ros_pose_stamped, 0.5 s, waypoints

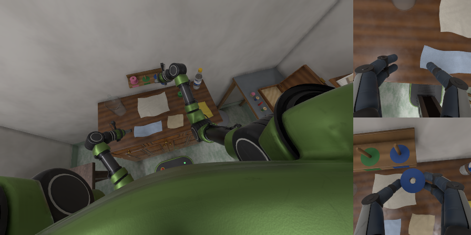R 683 -86 395, 54 0 -84, 0 -100 0, 40, tips 0 -28 145, 12 30 147, -12 28 147. L 430 270 265, 42 0 -91, 0 -100 0, 60, tips 0 39 145, 12 -38 146, -12 -38 146. Base. Camera 91 -16 1052, 40 -11 -91, -27 -96 0
right_pose: {position: {x: 0.6833, y: -0.0862, z: 0.3954}, orientation: {x: 0.959, y: 0.003, z: 0.284, w: 0.001}}
right_gripper: {position: 0.0397}
right_thumb: {thumb_x: 0.0000, thumb_y: -0.0277, thumb_z: 0.1448}
right_index: {index_x: 0.0115, index_y: 0.0302, index_z: 0.1467}
right_middle: {middle_x: -0.0115, middle_y: 0.0280, middle_z: 0.1466}
left_pose: {position: {x: 0.4301, y: 0.2697, z: 0.2647}, orientation: {x: 0.976, y: -0.001, z: 0.217, w: 0.001}}
left_gripper: {position: 0.0600}
left_thumb: {thumb_x: 0.0000, thumb_y: 0.0392, thumb_z: 0.1452}
left_index: {index_x: 0.0115, index_y: -0.0379, index_z: 0.1464}
left_middle: {middle_x: -0.0115, middle_y: -0.0379, middle_z: 0.1464}
base: {forward: 0.0000, left: 0.0000, turn_left: 0.000}

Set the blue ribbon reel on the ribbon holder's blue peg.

right_pose: {position: {x: 0.7000, y: -0.0545, z: 0.4330}, orientation: {x: 0.959, y: 0.002, z: 0.284, w: -0.002}}
right_gripper: {position: 0.0250}
right_thumb: {thumb_x: 0.0000, thumb_y: -0.0128, thumb_z: 0.1406}
right_index: {index_x: 0.0115, index_y: 0.0164, index_z: 0.1437}
right_middle: {middle_x: -0.0115, middle_y: 0.0162, middle_z: 0.1437}
left_pose: {position: {x: 0.4301, y: 0.2700, z: 0.2646}, orientation: {x: 0.976, y: -0.001, z: 0.217, w: 0.001}}
left_gripper: {position: 0.0604}
left_thumb: {thumb_x: 0.0000, thumb_y: 0.0397, thumb_z: 0.1450}
left_index: {index_x: 0.0115, index_y: -0.0382, index_z: 0.1464}
left_middle: {middle_x: -0.0115, middle_y: -0.0382, middle_z: 0.1464}
base: {forward: 0.0000, left: -0.0001, turn_left: 0.000}
